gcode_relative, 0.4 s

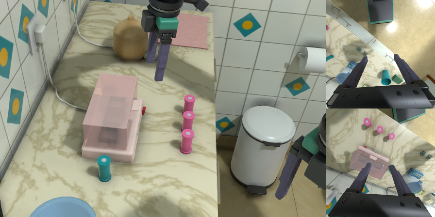R 368 -486 1088, 7 -4 -100, 40 92 -1, 58. L 449 -38 1126, 0 0 -100, 0 100 0, 80. Camera 846 56 1602, -52 -54 -66, -76 64 6

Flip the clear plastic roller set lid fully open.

T1 G91 G1 X0.4 Y-25.9 Z-72.6 A-0.6 B-3.3 C-14.0 S58.0
